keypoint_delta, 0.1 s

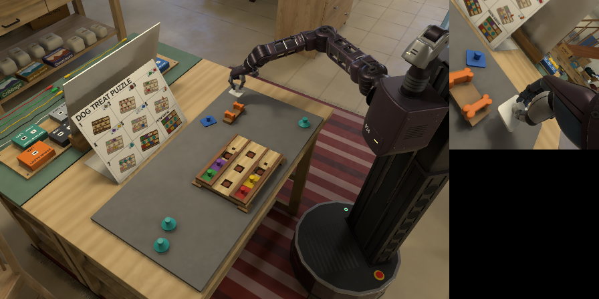R 53 1023 1330, -1 100 0, -96 -1 29, 11, tips 12 26 104, 21 49 106, 6 50 105, -8 34 51, -18 33 46. Base. Camera 1120, 0 73 68, 100 0 0

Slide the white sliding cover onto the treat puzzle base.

R498500470493499506512499493t502514495i498491496m500494497r500500499l500500499 B500500500
